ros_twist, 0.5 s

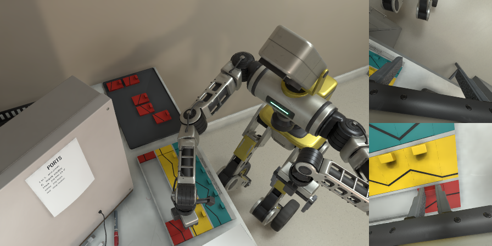R 564 -4 31, 2 0 -100, 34 94 0, 21. L 309 209 197, 0 0 -100, 0 100 0, 110. Base. Camera 872 308 1176, -42 -44 -80, -72 69 1

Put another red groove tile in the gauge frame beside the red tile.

right_twist: {linear: {x: 0.000, y: 0.001, z: 0.000}, angular: {x: 0.01, y: 0.00, z: 0.00}}
right_gripper: {position: 0.038}
left_twist: {linear: {x: 0.000, y: 0.000, z: 0.000}, angular: {x: 0.00, y: 0.00, z: 0.00}}
left_gripper: {position: 0.110}
cmd_vel: {linear: {x: 0.000, y: 0.000}, angular: {z: 0.000}}
